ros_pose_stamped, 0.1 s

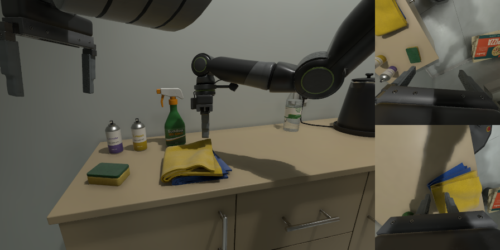R 574 -252 88, -7 13 -99, -44 89 14, 36. L 667 102 266, 10 12 -99, -21 97 9, 110. Camera 299 244 286, 55 -79 -29, -83 -56 -4
right_pose: {position: {x: 0.5740, y: -0.2518, z: 0.0881}, orientation: {x: 0.227, y: -0.971, z: -0.069, w: 0.018}}
right_gripper: {position: 0.0357}
left_pose: {position: {x: 0.6674, y: 0.1017, z: 0.2661}, orientation: {x: -0.102, y: 0.992, z: 0.053, w: 0.057}}
left_gripper: {position: 0.1100}

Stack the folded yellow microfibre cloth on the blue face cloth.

right_pose: {position: {x: 0.5771, y: -0.2541, z: 0.0798}, orientation: {x: 0.277, y: -0.958, z: -0.068, w: 0.022}}
left_pose: {position: {x: 0.6673, y: 0.1020, z: 0.2661}, orientation: {x: -0.102, y: 0.992, z: 0.052, w: 0.057}}
